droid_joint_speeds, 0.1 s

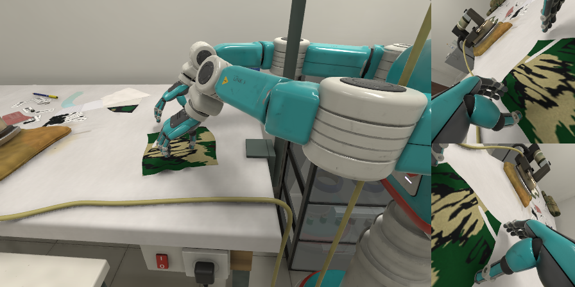R joints 105 23 -92 40 93 -55 5, 552 -147 819, 0 6 -100, 98 22 1, 63, tips 10 -10 80, 14 71 81, 2 73 82, -9 72 79, -18 71 66. L joints 108 9 -95 63 66 -66 76, 509 -12 821, 4 -18 -98, -98 -19 0, 34, tips 10 -9 82, 14 -52 83, 3 -53 83, -8 -54 80, -19 -54 72. Torso joints 183. Camera 398 357 1058, 9 -85 -52, -100 -9 -3

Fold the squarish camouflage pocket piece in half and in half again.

[0.00, 0.01, -0.01, 0.04, -0.01, 0.00, 0.03, 0.00, 0.000, 0.000, 0.000, 0.000, 0.000, 0.000, 0.000, 0.000, 0.000, 0.000, 0.000, 0.000, 0.000, 0.000, 0.000, 0.00, 0.00, 0.00, 0.00, 0.00, 0.00, 0.00, 0.46, 0.000, 0.000, 0.000, 0.000, 0.000, 0.000, 0.000, 0.000, 0.000, 0.000, 0.000, 0.000, 0.000, 0.000, 0.000, 0.000]
